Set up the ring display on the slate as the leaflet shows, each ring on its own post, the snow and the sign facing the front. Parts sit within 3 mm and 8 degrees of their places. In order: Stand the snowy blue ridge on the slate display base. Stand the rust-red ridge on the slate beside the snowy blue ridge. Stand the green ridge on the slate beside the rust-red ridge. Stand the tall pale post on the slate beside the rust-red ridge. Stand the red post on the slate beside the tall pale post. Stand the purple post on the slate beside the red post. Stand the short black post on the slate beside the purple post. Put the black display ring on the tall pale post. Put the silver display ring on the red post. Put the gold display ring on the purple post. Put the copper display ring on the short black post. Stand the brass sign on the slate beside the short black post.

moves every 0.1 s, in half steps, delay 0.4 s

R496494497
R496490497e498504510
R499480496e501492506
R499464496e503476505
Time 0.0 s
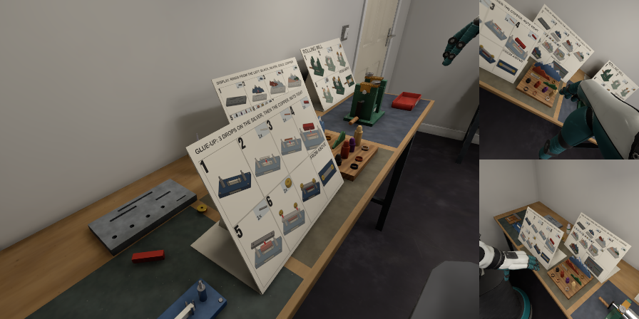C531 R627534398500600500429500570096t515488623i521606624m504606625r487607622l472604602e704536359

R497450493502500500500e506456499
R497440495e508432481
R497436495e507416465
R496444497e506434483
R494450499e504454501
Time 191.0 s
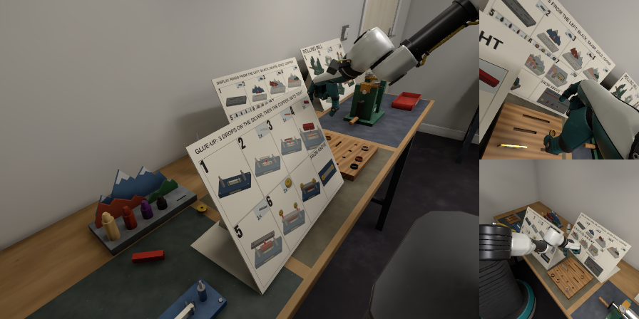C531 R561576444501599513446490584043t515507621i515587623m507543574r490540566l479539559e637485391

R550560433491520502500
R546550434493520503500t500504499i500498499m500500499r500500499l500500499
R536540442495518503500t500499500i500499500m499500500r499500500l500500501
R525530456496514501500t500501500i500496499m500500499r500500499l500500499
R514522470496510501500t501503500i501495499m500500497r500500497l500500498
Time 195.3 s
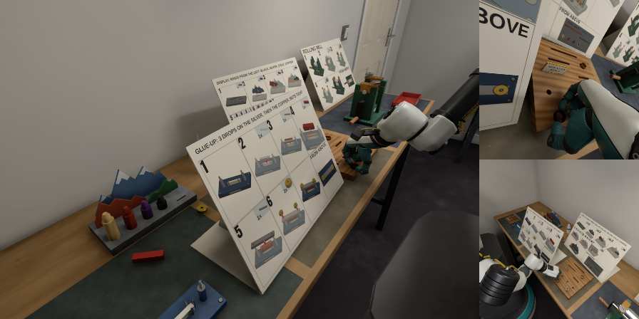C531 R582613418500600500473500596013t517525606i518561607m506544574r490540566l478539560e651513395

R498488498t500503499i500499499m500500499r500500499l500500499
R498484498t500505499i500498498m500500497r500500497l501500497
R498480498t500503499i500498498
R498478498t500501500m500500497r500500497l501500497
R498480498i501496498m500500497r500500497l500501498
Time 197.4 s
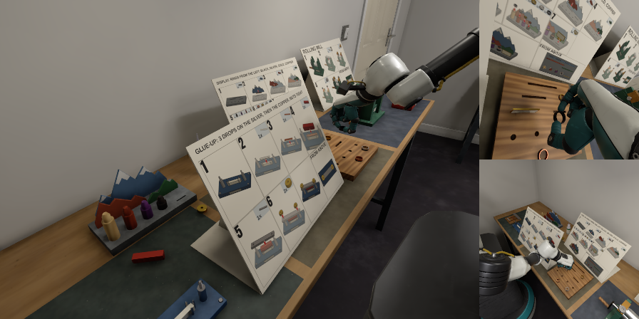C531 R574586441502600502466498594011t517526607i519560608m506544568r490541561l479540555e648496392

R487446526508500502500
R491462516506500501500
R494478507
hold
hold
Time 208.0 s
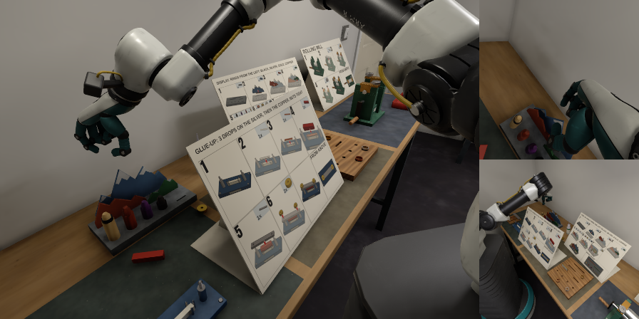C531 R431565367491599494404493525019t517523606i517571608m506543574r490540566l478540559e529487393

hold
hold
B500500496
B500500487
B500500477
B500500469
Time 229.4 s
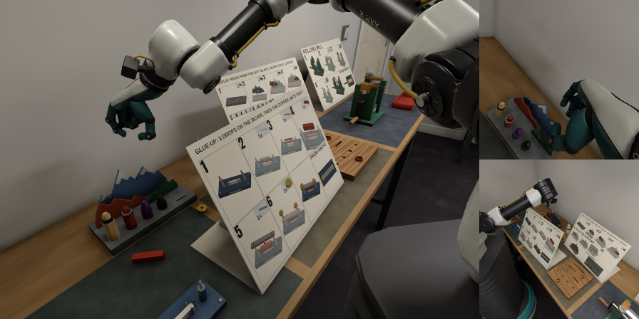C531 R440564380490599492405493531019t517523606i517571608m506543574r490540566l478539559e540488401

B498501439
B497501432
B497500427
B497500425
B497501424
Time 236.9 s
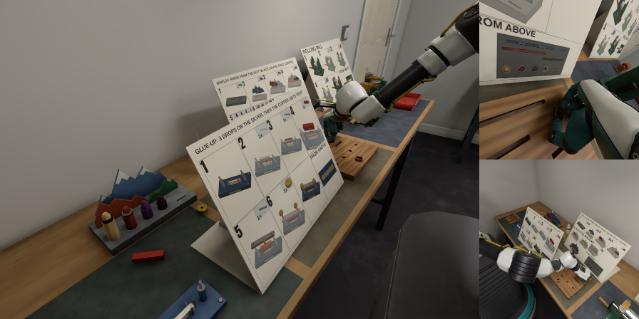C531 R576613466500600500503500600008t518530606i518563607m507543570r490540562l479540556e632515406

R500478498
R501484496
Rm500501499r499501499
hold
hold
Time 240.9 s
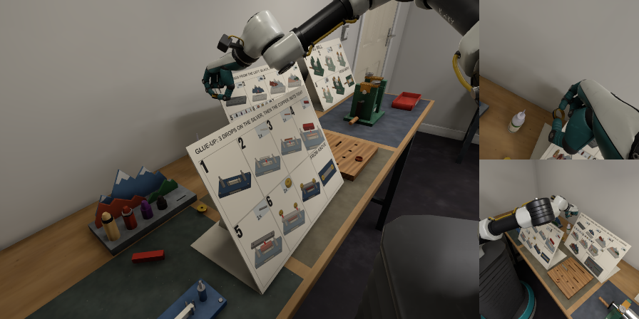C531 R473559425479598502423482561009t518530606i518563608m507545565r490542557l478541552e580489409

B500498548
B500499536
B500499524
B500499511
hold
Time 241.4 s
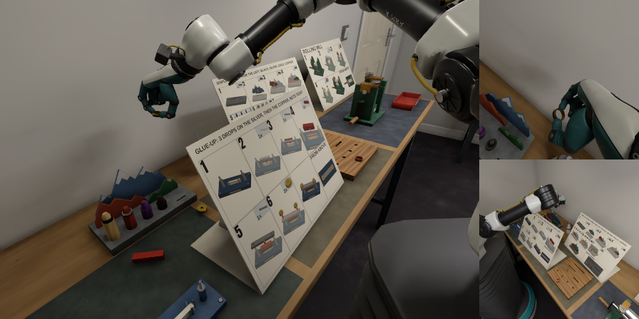C531 R446559398479598498412482543009t518530606i518563608m507545565r490542557l478541552e556489406

hold
hold
hold
hold
R489502485504494499500
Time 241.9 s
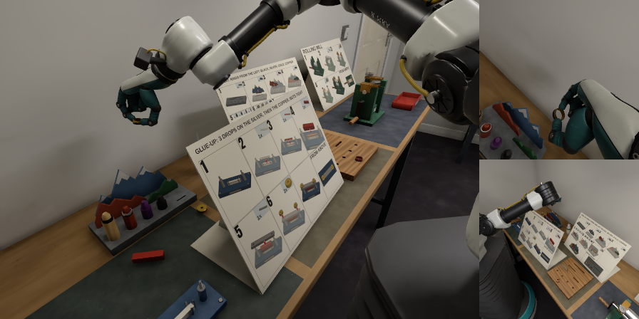C531 R440559390479598496409482538009t518530606i518563608m507545565r490542557l478541552e547489404

R477512473509490496500
R476542458512484492500
R482572449510482490500
R494590450506480489500
R504594452505480487500
R515592456501482486500
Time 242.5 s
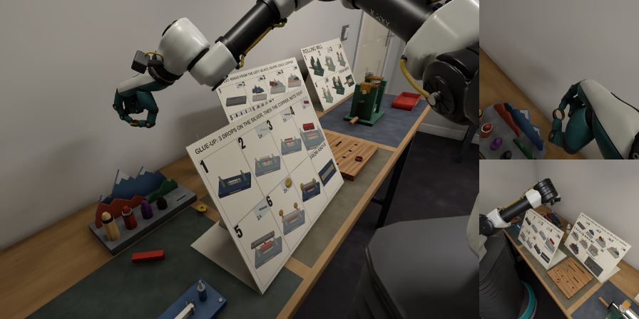C531 R437561387481598499407482533009t518530606i518563608m507545565r490542557l478541552e540484398

R521586457501484486500t498502499r500501500
R522574464500488488500
R518558473500492490500
R511544486
R507532493
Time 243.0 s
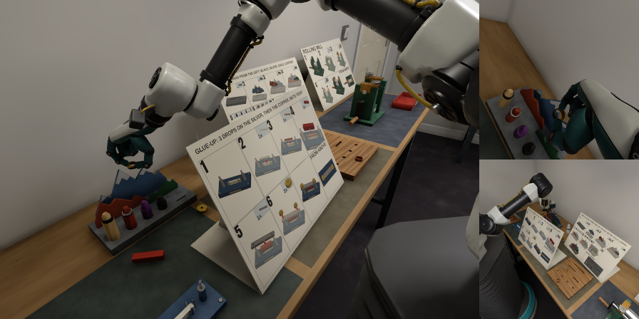C531 R437586375493600502402493516009t518530606i518563608m507545565r490542557l478541552e525489390

R504516499500498500500
hold
hold
hold
hold
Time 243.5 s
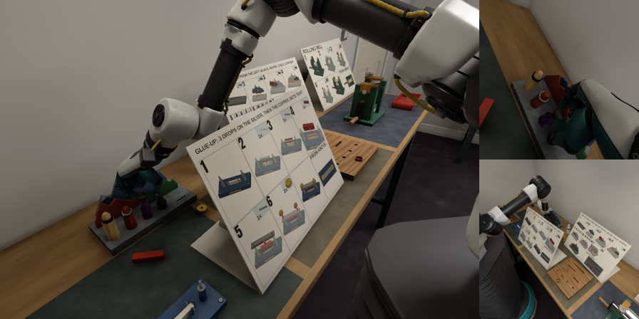C531 R440599370499600502401499511009t516530606i518563608m507545565r490543558l478541552e519494387

hold
R500496498
R500494498
hold
Rt501502499
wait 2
R501504496
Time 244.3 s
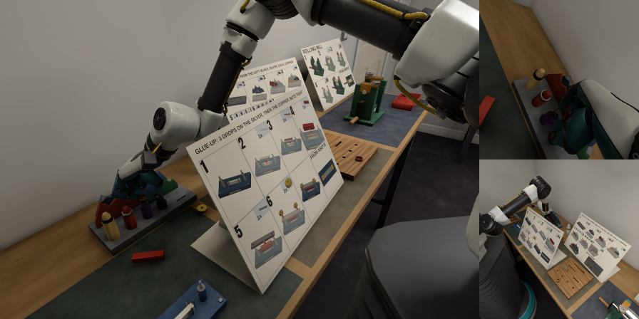C531 R440599370499600502400499510009t516530606i518563608m507545565r490543558l478541552e519494386

R501510496498500500500
R500514498
R502512498
R502512498
R502510498
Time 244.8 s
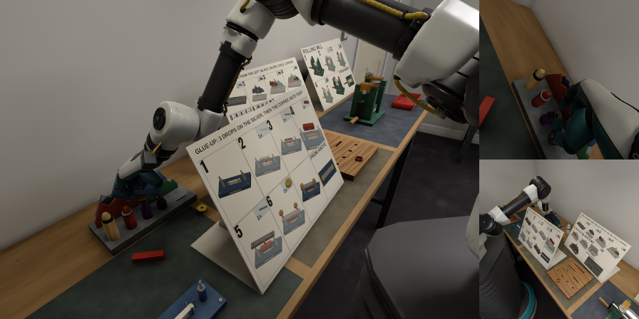C531 R440600370499600501400499510009t517530606i518563608m507545565r490543558l478541552e518495386

R502508498
R502504498
R502502498
R502500498
hold
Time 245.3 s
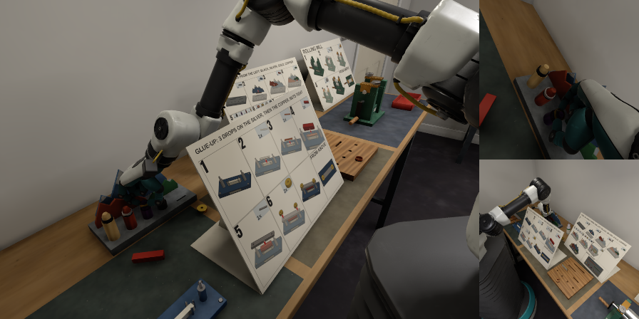C531 R440604370499600501400499510009t517530606i518563608m507545565r490543558l478541552e517497385

hold
hold
Rt500501500i501497499
Rt501500500i500499500
Rt500498500i500502500
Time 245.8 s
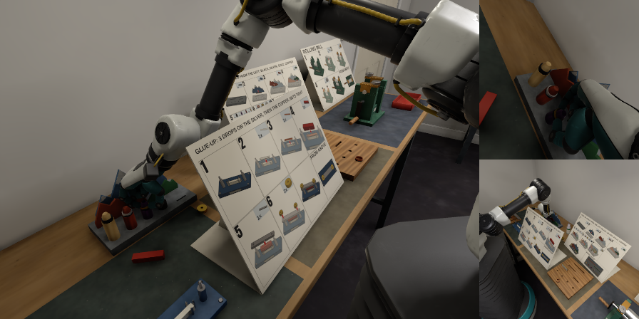C531 R440606370499600501400499510009t517530606i518563608m507545565r490543558l478541552e516498385

Rt499495501i499504500
Rt499495500i499505500
Rm500500501r500500501l500500501
Rt500499499m500499505r500498504l500499504
Ri500501499m500500506r500499504l500499503
R503492496m500500506r500501504
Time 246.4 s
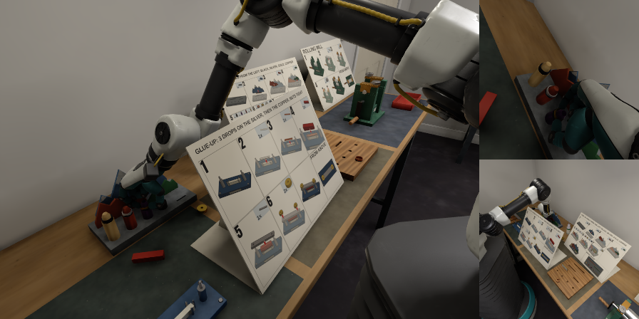C531 R440606370499600501400499510012t517528607i518565608m507545565r490543558l478541552e516498385

R503488496m500499505r500501503l500500502
R502480498r500500502
R502472498
R502468498r500499501l501500502
R502466498
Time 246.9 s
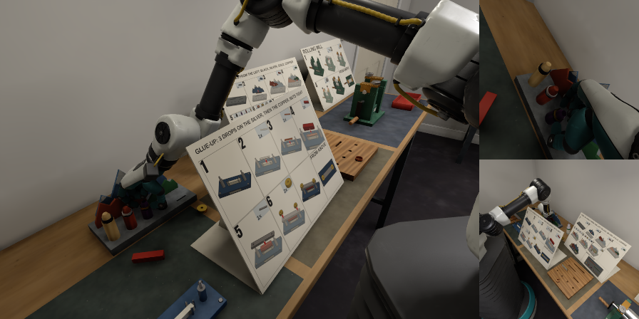C531 R440606370499600501400499510017t517524607i517569608m507545571r490542562l478540555e516498385

R502472498r500499501
Rr500499501l500500501
Rl500499501
Rr500500501
Rr500500501
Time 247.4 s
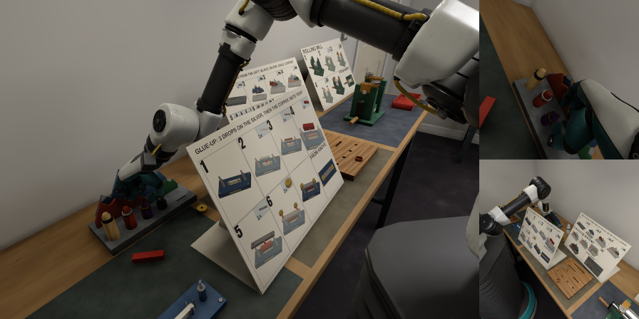C531 R440600370499600501400499510017t517524606i517569607m507543574r490541564l479540558e519494386

R502492498
R502474498
R504450501t500498500i500502500
R507426504502502502500
R509408508503506507500
R509400518504512511500
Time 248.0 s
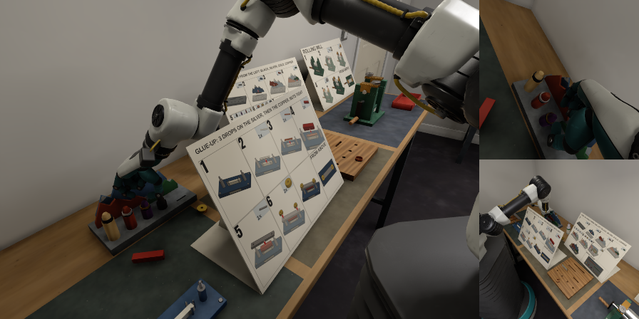C531 R440598370499600501400499510017t517524606i517569607m507543574r490540566l478539560e519493387

R507402528505518513500
R505416536505524515500
R507434538503528515500
R509450538499532514500
R511460539498532512500
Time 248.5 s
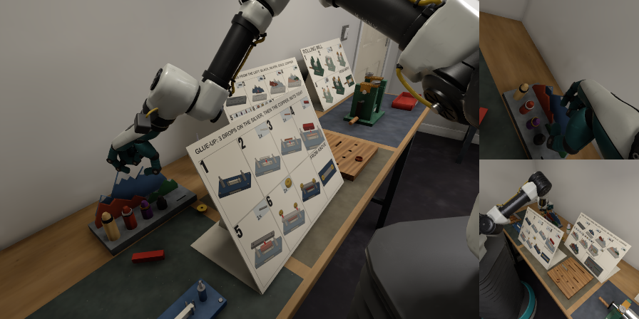C531 R441580373495600502401495514020t517523606i517571607m507543574r490540566l478539560e530485391

R512474533496528507500
R513482527497524505500
R513488519497518504500
R510492512500514502500
R505496505
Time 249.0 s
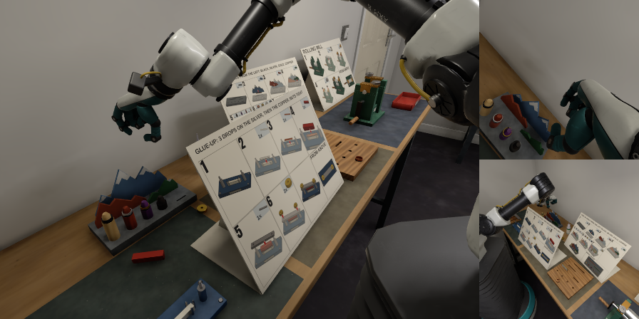C531 R442564383483598506409482538020t517523606i517571607m507543574r490540566l478539560e540483398

R502496500500502500500
hold
hold
B499500497
R503496496 B498499489
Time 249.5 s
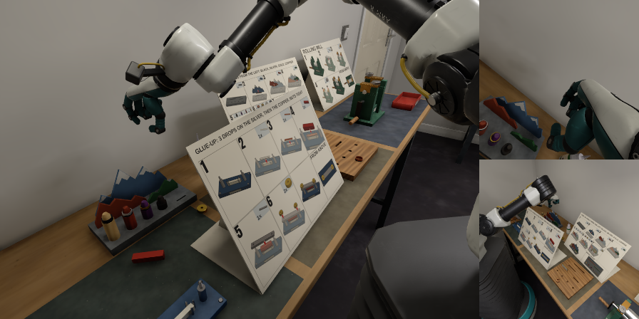C531 R444562388481598506416481551020t517523606i517571607m507543574r490540566l478539560e543484400

B496499477
B493499465
B490498453
B488498443
B487498436
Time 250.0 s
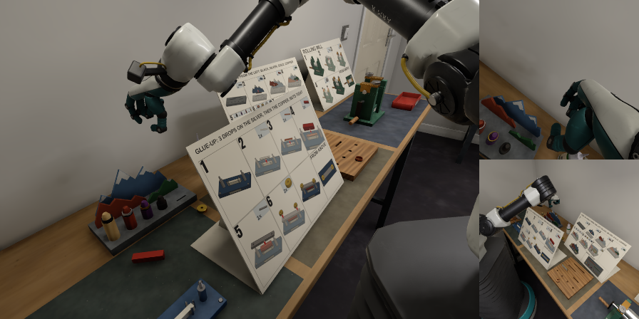C531 R446562390482598507417481553020t517523606i517571607m507543574r490540566l478539560e545484401

B486498430
B486498426
B485498424
B485498424
B485498427
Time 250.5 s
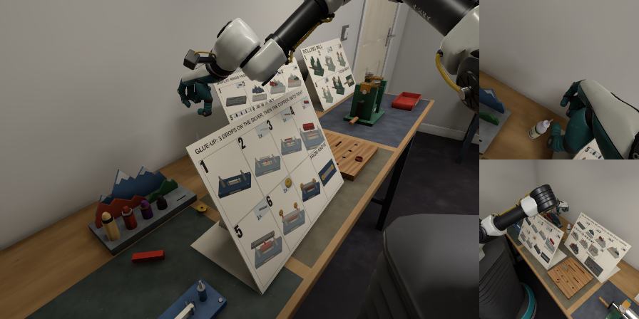C531 R477561419483598510430481569020t517523606i517571607m507543574r490540566l478539560e580484409

B487498433
B488498439
B489498447
B491498457
B494499469
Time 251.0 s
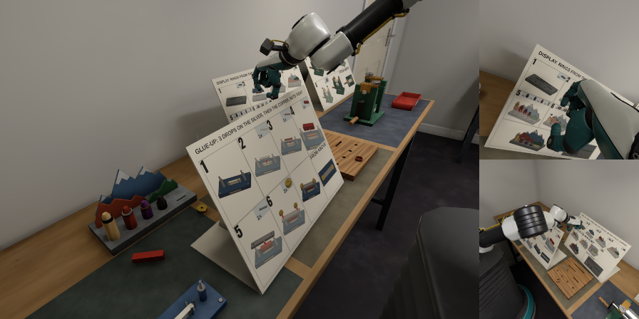C531 R525562446487598514453481586020t517523606i517571607m507543574r490540566l478539560e621484407

B497500481
hold
hold
hold
hold
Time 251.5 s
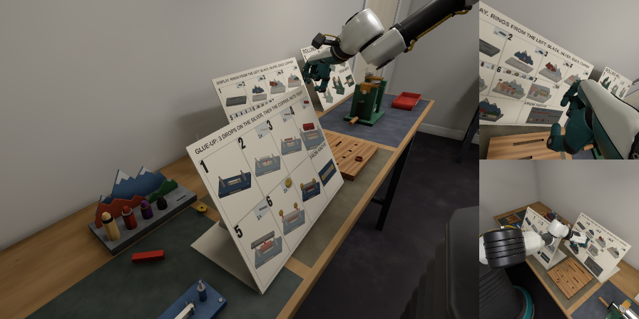C531 R557561454489598516467481593020t517523606i517571607m507543574r490540566l478539560e641484401

hold
hold
hold
hold
R510516492498504500500
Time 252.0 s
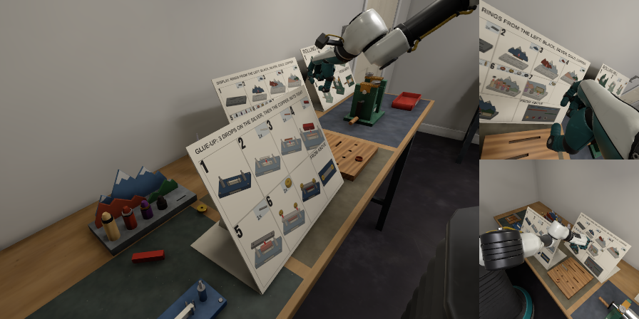C531 R557562455490598516468481593020t517523606i517571607m507543574r490540566l478539560e641484401

R523538486495508497500
R537562479493510496500
R547574471491514494500
R552580464491516494500
R555578458491516496500
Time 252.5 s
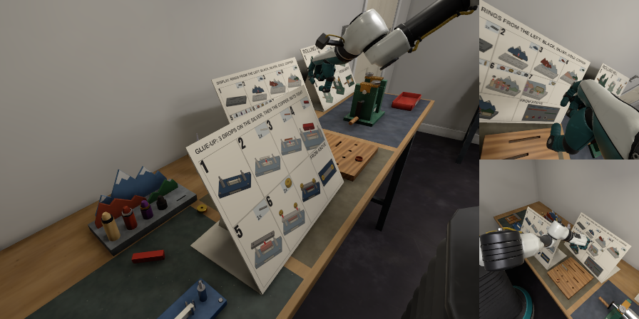C531 R558564454490598516470482594020t517523606i517571607m507543574r490540566l478539560e643487402

R556576454491518496500
R559574451491518496500
R560568447491520494500
R559564442491520496500
R552552445493518496500
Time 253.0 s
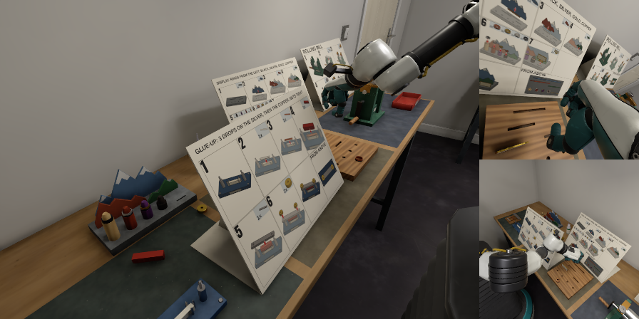C531 R571584446495600508481491598020t517523606i517571607m507543574r490540566l478539560e651502406

R545542450495516497500
R532532464496512497500
R519524477498508498500
R508514489
hold
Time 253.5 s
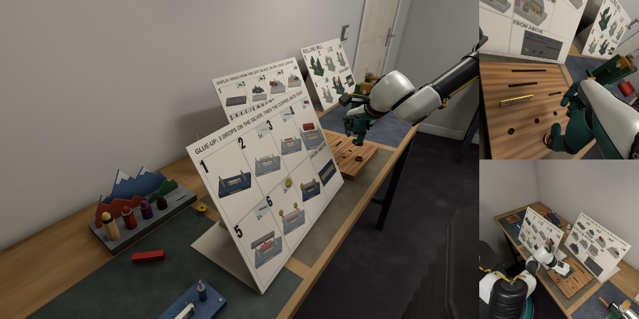C531 R585600433499600502497498600020t517523606i517571607m507543574r490540566l478539560e661517405

hold
hold
hold
hold
R496498497
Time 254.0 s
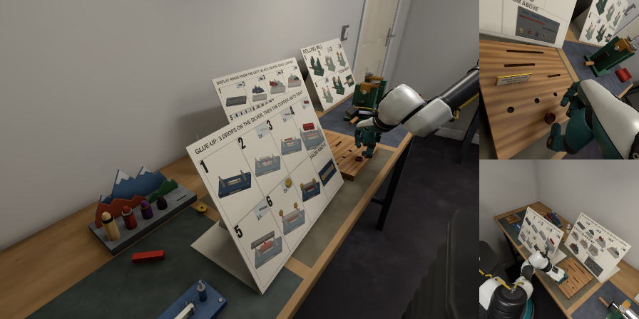C531 R590605428500600500503499600020t517523606i517571607m507543574r490540566l478539560e663521405

hold
hold
R498498500
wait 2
R498510500
R496520501
R496524501500500500500
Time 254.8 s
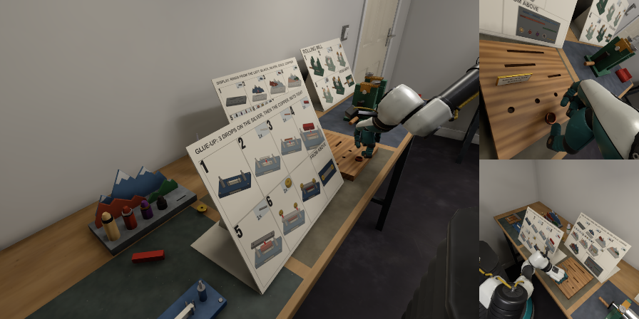C531 R590606428500600500503500600020t517523606i517571607m507543574r490540566l478539560e662521405

R496520499
R498516498
R498512498
hold
hold
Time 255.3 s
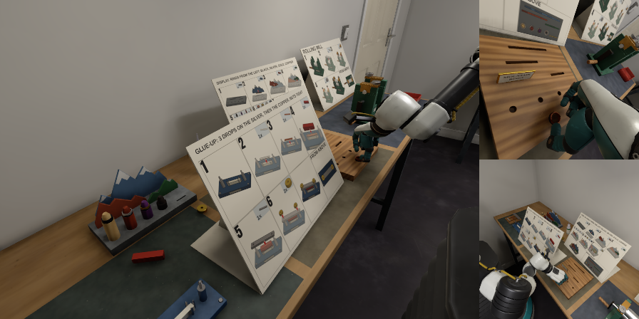C531 R589610429500600500503500600020t517523606i517571607m507543574r490540566l478539560e657517407

hold
R500500498
R500502498
R498502498
R498502498
R498502498t500505500i500496501
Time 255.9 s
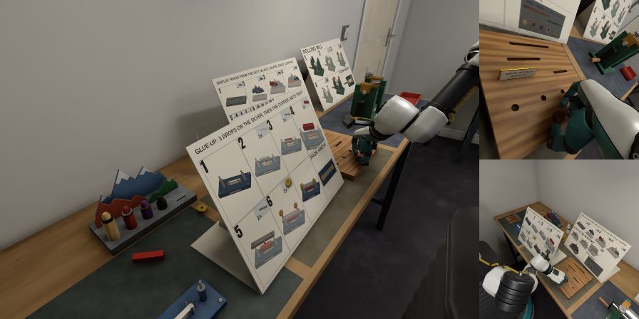C531 R589612429500600500503500600020t517523606i517571607m507543574r490540566l478539560e653515408

hold
R500500498i500496501
Ri501495500
hold
Rt500497500i500495500
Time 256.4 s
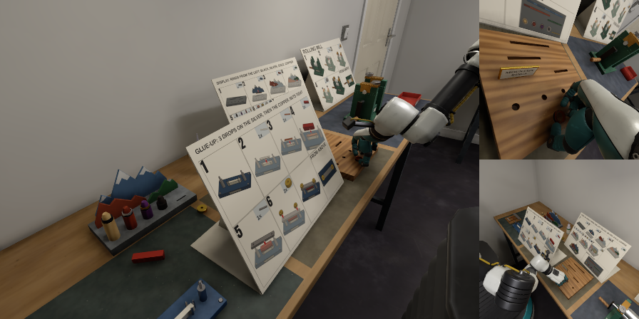C531 R589613429500600501503499600017t517524606i517569607m507543574r490540566l478539560e652515408

Ri500496501
Ri500496500
Ri500496500
R499498496i500496500
R499494496i500500501
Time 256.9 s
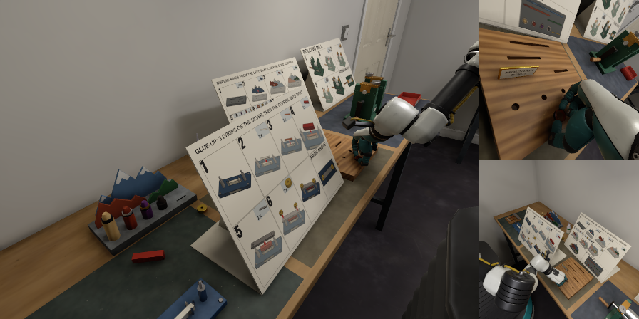C531 R589613429500600500503500600011t517527606i518563607m507543574r490540566l478539560e653515408

R498488498t500503499i500499499m500500499r500500499l501500499
R498482498t500505499i500498498m500500497r500500497l501500497
R498480498
R500480498i501496498m500500497r500500497l501500497
R500480498t500502499i501495498m500500497r500500497l501500497
